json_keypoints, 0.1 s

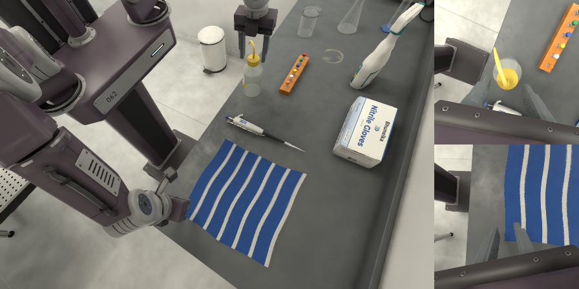R 432 -243 64, -7 25 -97, 96 28 0, 30. L 400 269 181, 0 0 -100, 99 17 0, 62. Camera 642 -250 661, -32 33 -89, 84 52 -11
{"right": {"points": [440.6, -273.1, 179.7, 407.9, -250.4, 63.8, 455.5, -236.5, 63.8]}, "left": {"points": [400.2, 268.9, 301.3, 439.9, 276.1, 181.1, 359.5, 262.1, 181.4]}}

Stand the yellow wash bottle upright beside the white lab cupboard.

{"right": {"points": [440.3, -273.4, 179.8, 407.6, -250.6, 63.9, 455.2, -236.6, 63.9]}, "left": {"points": [399.7, 268.4, 284.9, 435.4, 274.7, 164.7, 362.8, 262.0, 165.1]}}
